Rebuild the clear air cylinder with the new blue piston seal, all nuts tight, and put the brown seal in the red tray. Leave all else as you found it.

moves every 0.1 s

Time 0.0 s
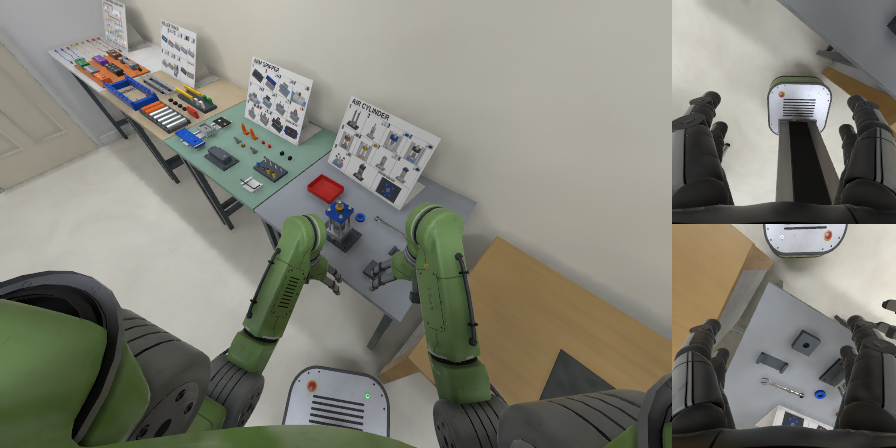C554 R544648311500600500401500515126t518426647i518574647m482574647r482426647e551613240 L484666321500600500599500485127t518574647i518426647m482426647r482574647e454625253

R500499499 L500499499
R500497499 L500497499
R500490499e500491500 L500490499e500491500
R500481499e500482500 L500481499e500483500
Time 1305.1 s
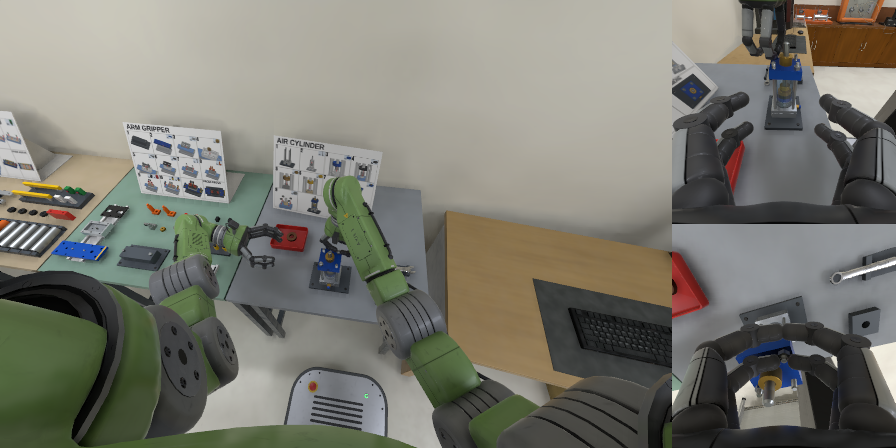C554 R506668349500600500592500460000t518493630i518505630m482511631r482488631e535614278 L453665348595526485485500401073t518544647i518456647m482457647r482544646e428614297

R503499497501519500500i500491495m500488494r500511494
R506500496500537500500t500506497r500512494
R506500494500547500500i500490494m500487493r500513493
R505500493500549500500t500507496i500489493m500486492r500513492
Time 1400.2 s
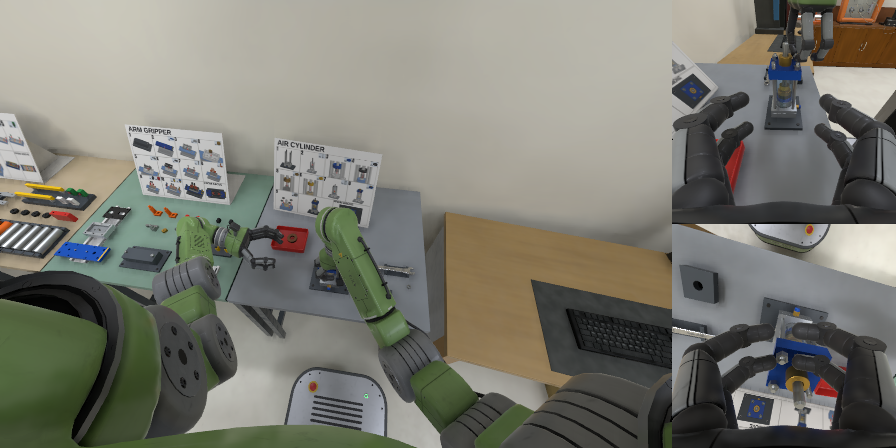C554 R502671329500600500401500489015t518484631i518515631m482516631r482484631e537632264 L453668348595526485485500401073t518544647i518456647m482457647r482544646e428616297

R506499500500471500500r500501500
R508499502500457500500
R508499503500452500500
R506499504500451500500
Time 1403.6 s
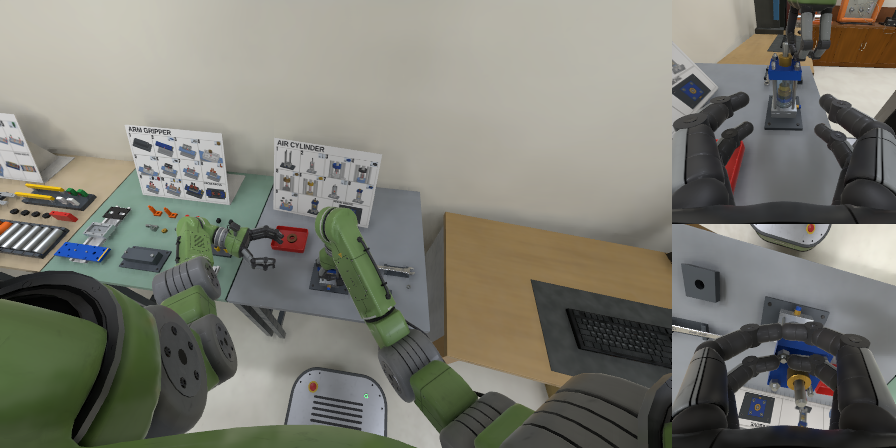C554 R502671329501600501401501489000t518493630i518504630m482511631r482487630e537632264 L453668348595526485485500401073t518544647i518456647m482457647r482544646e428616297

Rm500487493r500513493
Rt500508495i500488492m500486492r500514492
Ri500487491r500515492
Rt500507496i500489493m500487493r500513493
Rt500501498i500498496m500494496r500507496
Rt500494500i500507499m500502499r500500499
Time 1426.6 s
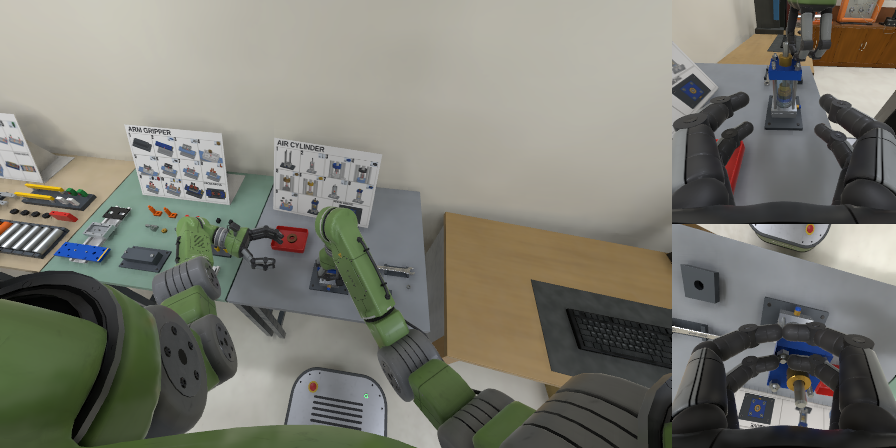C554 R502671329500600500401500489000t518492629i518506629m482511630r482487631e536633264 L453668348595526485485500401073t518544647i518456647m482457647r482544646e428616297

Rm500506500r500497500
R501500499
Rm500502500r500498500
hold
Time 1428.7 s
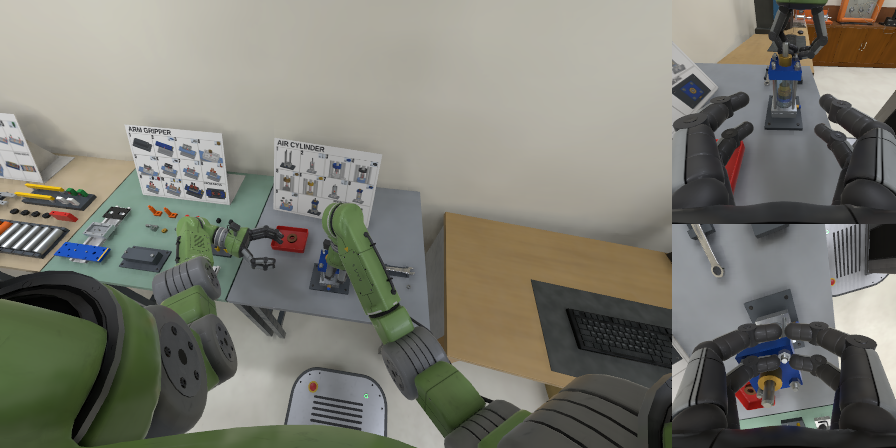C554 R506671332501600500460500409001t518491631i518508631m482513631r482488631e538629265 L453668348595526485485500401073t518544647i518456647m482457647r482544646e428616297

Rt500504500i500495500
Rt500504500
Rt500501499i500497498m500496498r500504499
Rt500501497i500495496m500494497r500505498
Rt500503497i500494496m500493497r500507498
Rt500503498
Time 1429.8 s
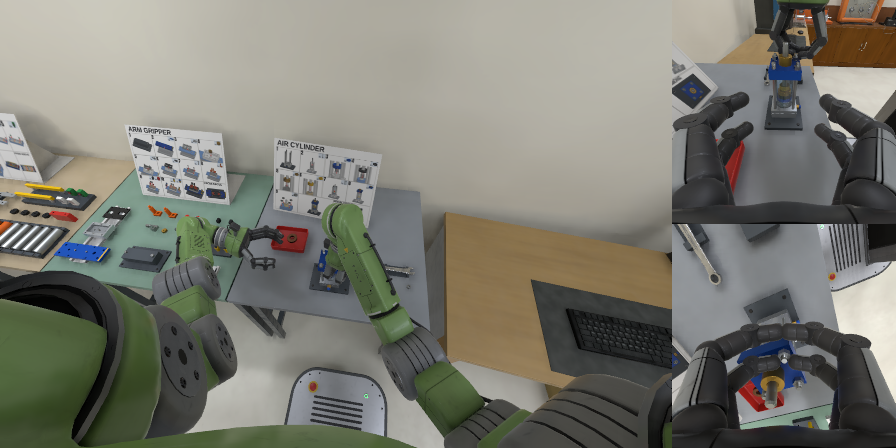C554 R505671331500600500444500417000t518493630i518505630m482512630r482488631e538629264 L453668348595526485485500401073t518544647i518456647m482457647r482544646e428616297

R495501493500548500500t500506496i500491494m500489494r500511494
R494500494500549500500i500490494m500488494r500512494
R493500495500549500500t500507496i500489493m500488493r500513493
R495500496500539500500m500487493
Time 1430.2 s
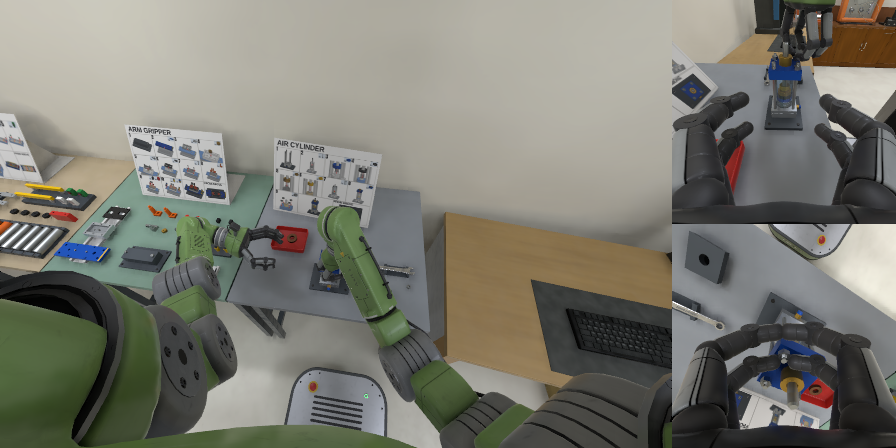C554 R503671330501600500407501463000t518493630i518505630m482511630r482488631e537632264 L453668348595526485485500401073t518544647i518456647m482457647r482544646e428616297

R497500497500520501500t500508495i500488492m500486492r500515491
Ri500487492r500515491
Rt500508495m500485491r500516491
Rt500509494i500486491m500484490r500517490
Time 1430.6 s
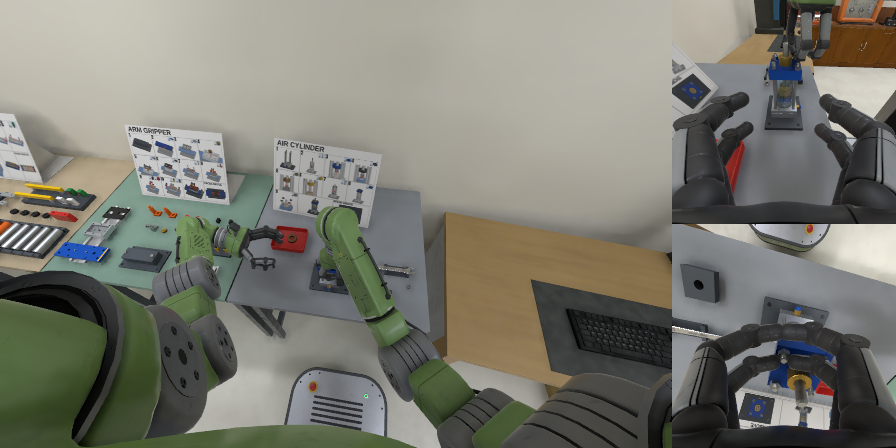C554 R502671329500600500401500489000t518494630i518504630m482511630r482488631e537633264 L453668348595526485485500401073t518544647i518456647m482457647r482544646e428616297

Rt500507495i500488492m500486491r500515491
Rt500501498i500497496m500493495r500508495
Rt500493500i500507500m500501499r500500499
Rt500491501i500511501m500504500r500497500
Rm500505501
Rr500497501
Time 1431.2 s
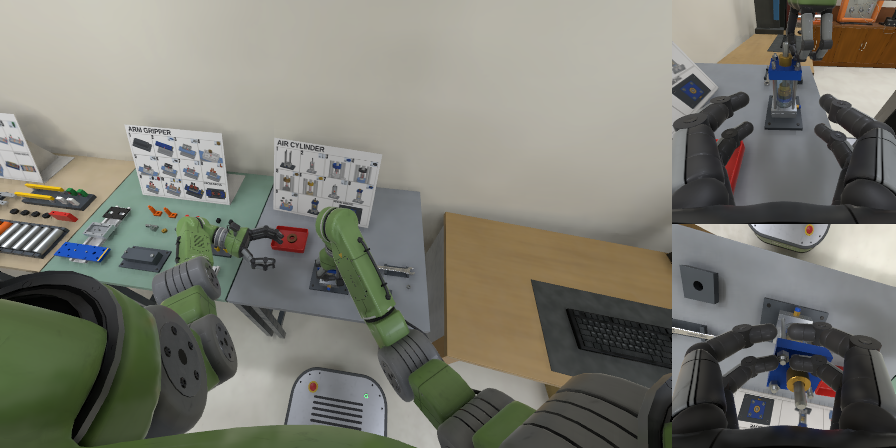C554 R502671329500600500401500489008t518487630i518511630m482513630r482486630e537633264 L453668348595526485485500401073t518544647i518456647m482457647r482544646e428616297

Rr500497500
Rr500499500
R503499500500489500500
R506499500500471500500r500501500
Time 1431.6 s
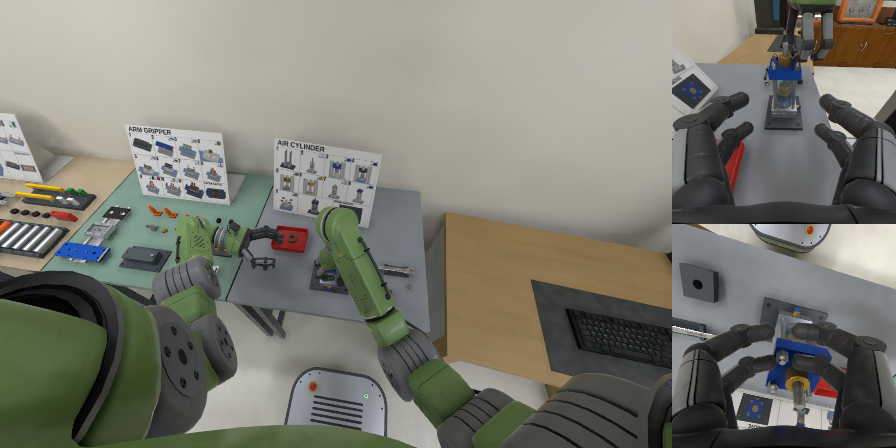C554 R502671329500600500401500484015t518484631i518515630m482516631r482484630e537633264 L453668348595526485485500401073t518544647i518456647m482457647r482544646e428616297

R507499501500457500500
R507500502500452500500
R507500503500451500500
R506500504500451500500e502490501 Le500501501
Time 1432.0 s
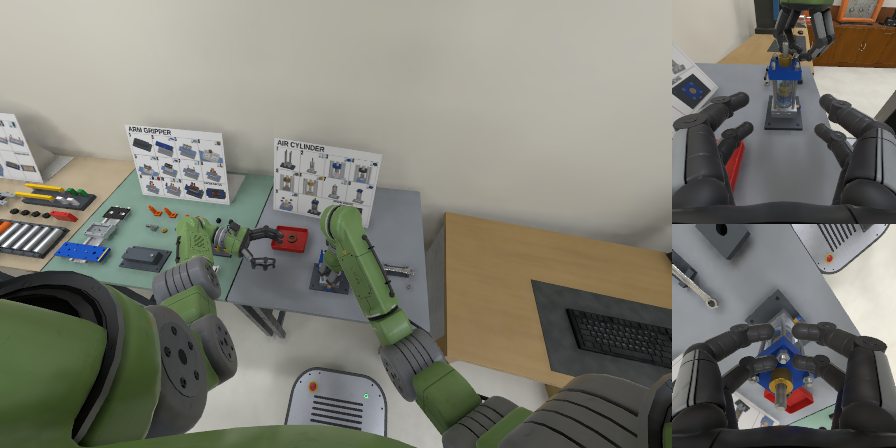C554 R504671330500600500425500434015t518484631i518515630m482516631r482484630e538630264 L453668348595526485485500401073t518544647i518456647m482457647r482544646e428616297

R504499504501462500500
R502499502501481500500
hold
hold
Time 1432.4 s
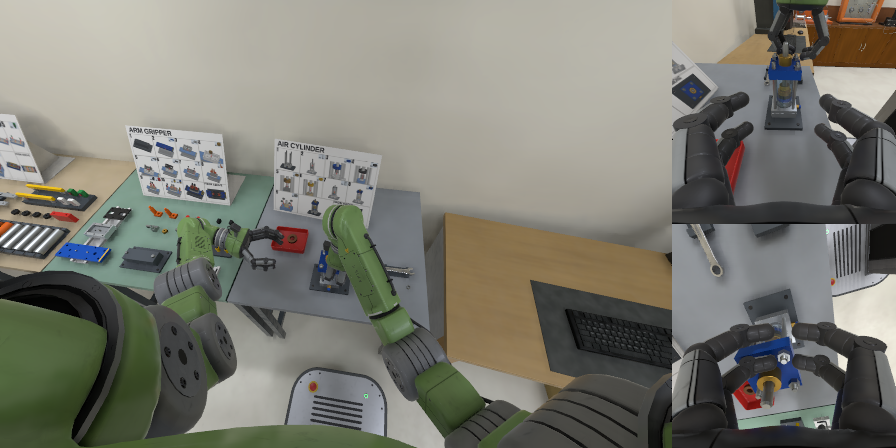C554 R506672332500600500460500408015t518484631i518515630m482516631r482484630e538629264 L453669348595526485485500401073t518544647i518456647m482457647r482544646e428617297

hold
R501499499500500500500t500505500i500495500m500495500r500505500
hold
Ri500495500m500495500r500505500
Rt500503500i500495500m500495500r500501500
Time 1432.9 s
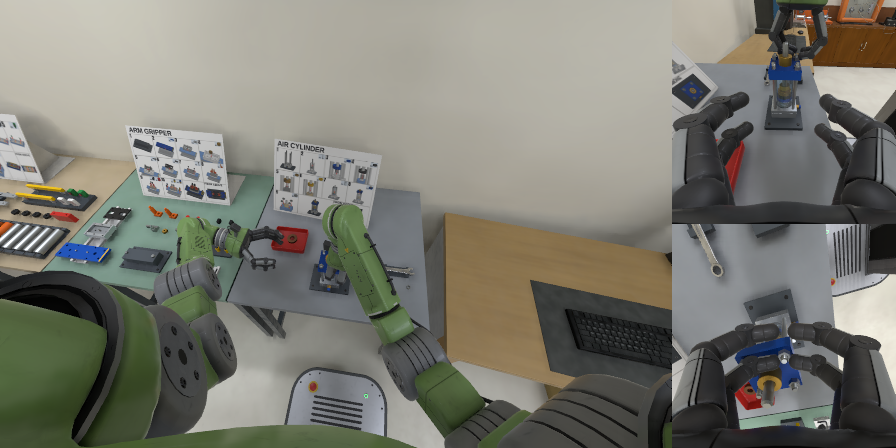C554 R506672332500600500460500408006t518489630i518511631m482512631r482488631e538629264 L453669348595526485485500401073t518544647i518456647m482457647r482544646e428617297

Rt500503500i500495500m500499499r500499500
Rt500503500i500495500
Rt500504500i500496500m500500499
Rt500504500
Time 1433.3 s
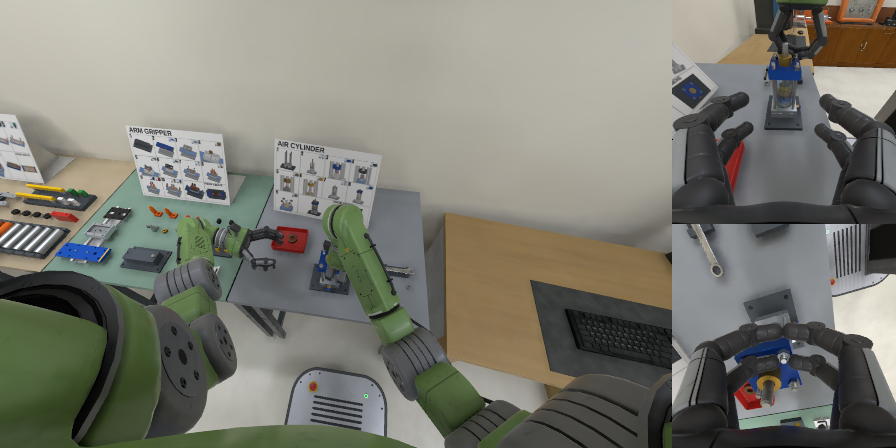C554 R506672332500600500460500408000t518492631i518506631m482512631r482487631e538629265 L453669348595526485485500401073t518544647i518456647m482457647r482544646e428617297

Rt500501499i500497498m500496498r500504498
Rt500502497i500494496m500494497r500506497
Rt500503497i500493496m500493497r500507497
Rt500503498
R501500497500510500500i500494497m500493497r500507497
R499500495500529500500t500504498i500493497m500492497r500508497
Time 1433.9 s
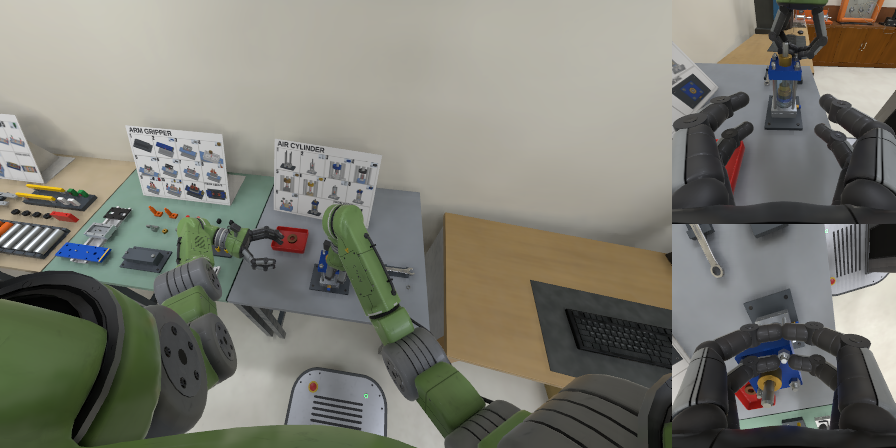C554 R506672332500600500456500410000t518493630i518505630m482511631r482488630e538629264 L453669348595526485485500401073t518544647i518456647m482457647r482544646e428617297

R497500493500543500500i500493496m500491496r500509496
R496500493500549500500t500505497i500492495m500490495
R495501494500549500500i500491494m500490494r500510494
R494501495500549500500t500506496m500489494r500511494
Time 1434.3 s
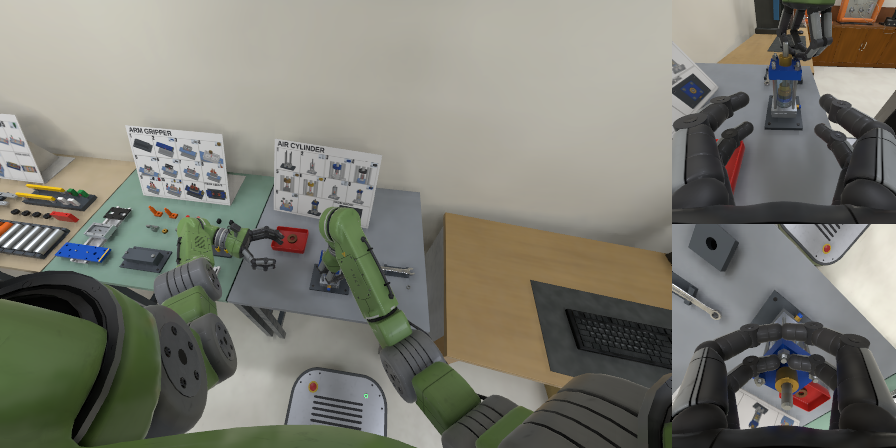C554 R504672330501600500411501455000t518493630i518504630m482511631r482488631e538632264 L454669348595526485485500401073t518544647i518456647m482457647r482544646e428617297

R495500496500538500500i500490493m500488493r500512493
R498500497500520501500t500507496i500489493m500487493r500513493
Rt500507495i500488492m500486492r500514492
Rt500508495i500488492
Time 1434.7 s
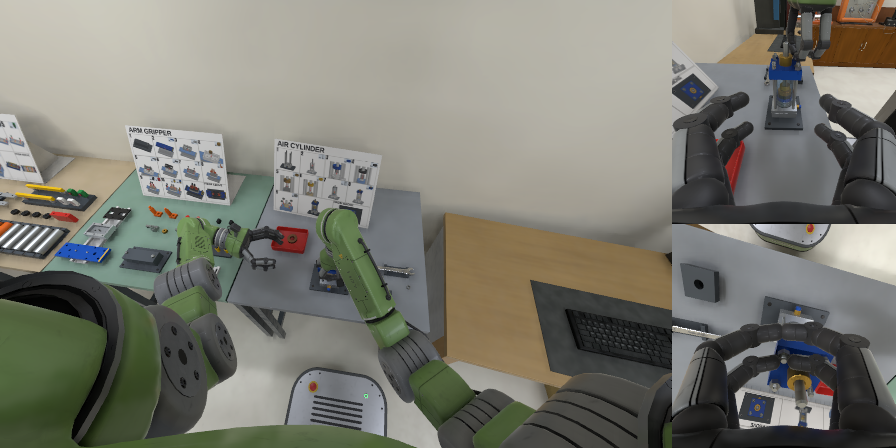C554 R502672329500600500401500489000t518493630i518504630m482511631r482488631e537633264 L453669348595526485485500401073t518544647i518456647m482457647r482544646e428617297

Ri500487492m500485491r500515491
Rt500507495i500489493m500487492r500514492
Rt500501498i500498497m500493496r500507496
Rt500494500i500508500m500501499r500500499
Rt500492501i500512501m500504500r500497500
Rm500505500r500496500
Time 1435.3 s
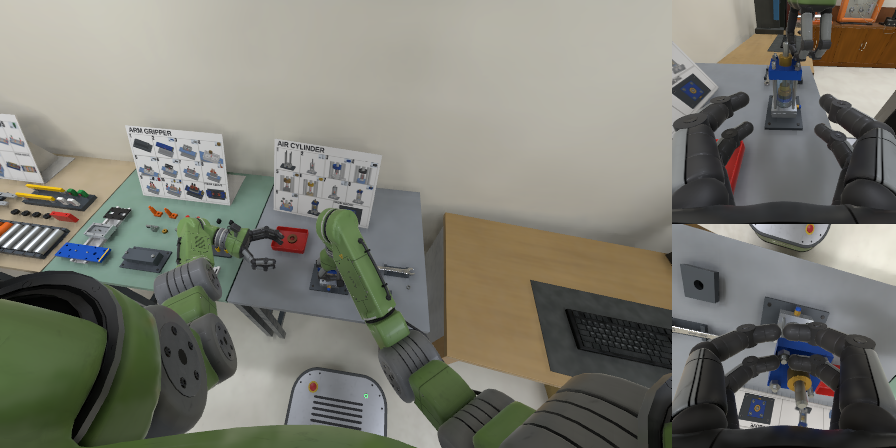C554 R502672329500600500401500489005t518488630i518509629m482512630r482487630e537633264 L453669348595526485485500401073t518544647i518456647m482457647r482544646e428617297

Rt500496501i500506501
Rm500502500
Rr500500501
R502499500500490500500r500501500
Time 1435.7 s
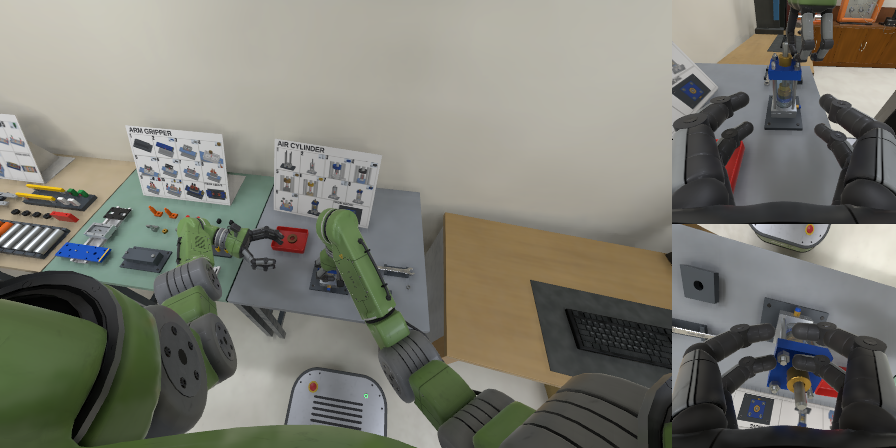C554 R502672329500600500401500489015t518485631i518515631m482516631r482484631e537633264 L453669348595526485485500401073t518544647i518456647m482457647r482544646e428617297

R505499501500471500500
R507499501500457500500
R508500502500452500500
R507500503500451500500
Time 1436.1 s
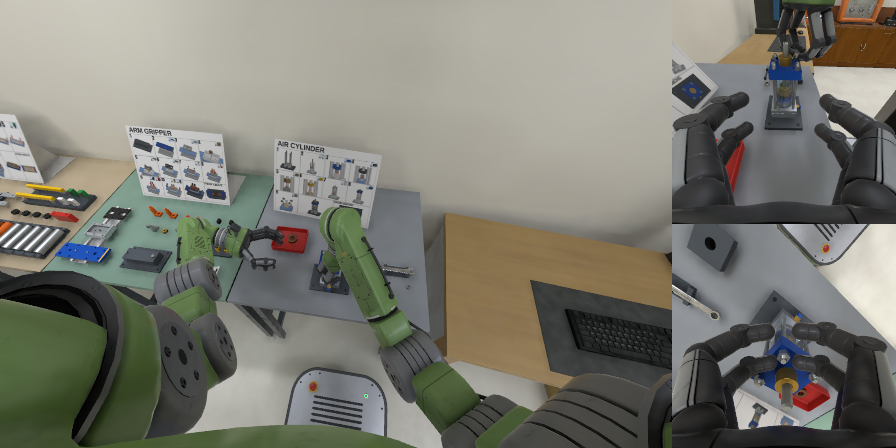C554 R504672330500600500419500441015t518484631i518515631m482516630r482485631e538631264 L453669348595526485485500401073t518544647i518456647m482457647r482544646e428617297

R506500505500451500500
R504499504500462500500
R502499502500481500500
R501499499
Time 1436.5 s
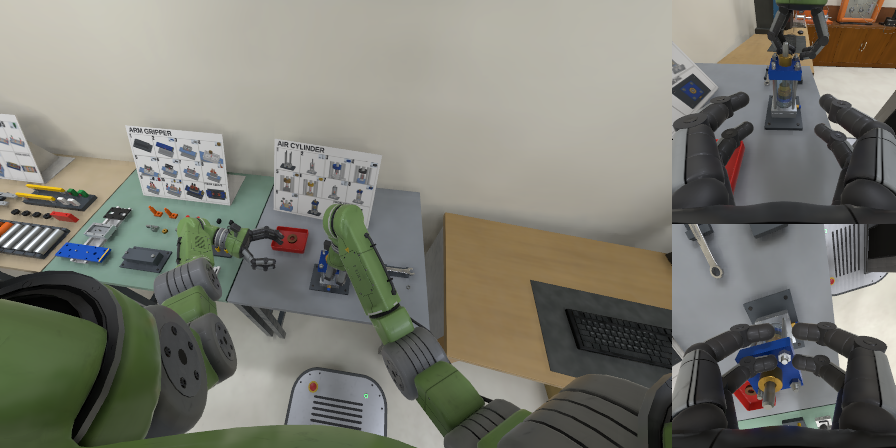C554 R506672332500600499459499409015t518484631i518515631m482516630r482485631e538629265 L453669348595526485485500401073t518544647i518456647m482457647r482544646e428617297

R501499498501500500500
R501499498
hold
R501499499500500500500t500505500i500495500m500495500r500505500
